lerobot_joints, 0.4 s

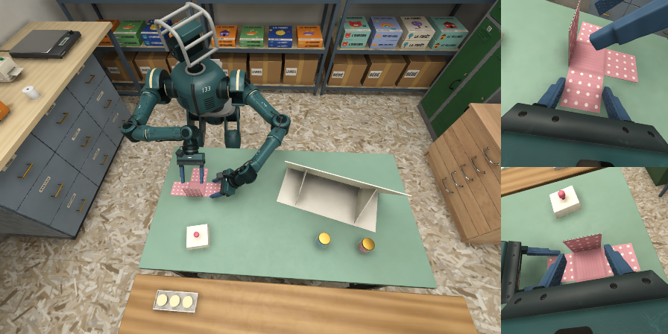R joints 88 7 -78 91 -136 93 76, 560 48 940, 71 3 -70, 3 -100 0, 71. L joints 86 43 -88 74 -46 66 -70, 560 135 875, 1 -77 -64, -100 -2 0, 70. Torso joints 254. Base. Camera 1032 356 1805, -54 -6 -84, -6 100 -3
{"right_j1.pos": 88.4, "right_j2.pos": 6.8, "right_j3.pos": -77.7, "right_j4.pos": 90.9, "right_j5.pos": -136.2, "right_j6.pos": 92.7, "right_j7.pos": 75.7, "right_grip.pos": 65, "left_j1.pos": 86.4, "left_j2.pos": 43.4, "left_j3.pos": -87.9, "left_j4.pos": 73.6, "left_j5.pos": -46.4, "left_j6.pos": 65.9, "left_j7.pos": -69.6, "left_grip.pos": 63, "t1.pos": 253.8, "forward.pos": 0.0, "left.pos": 0.0, "turn_left.pos": 0.0}

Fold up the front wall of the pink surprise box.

{"right_j1.pos": 85.4, "right_j2.pos": 15.8, "right_j3.pos": -77.2, "right_j4.pos": 109.0, "right_j5.pos": -134.8, "right_j6.pos": 88.4, "right_j7.pos": 71.1, "right_grip.pos": 38, "left_j1.pos": 86.3, "left_j2.pos": 43.3, "left_j3.pos": -88.0, "left_j4.pos": 73.6, "left_j5.pos": -46.4, "left_j6.pos": 66.0, "left_j7.pos": -69.7, "left_grip.pos": 54, "t1.pos": 253.6, "forward.pos": 0.1, "left.pos": -0.1, "turn_left.pos": 0.0}
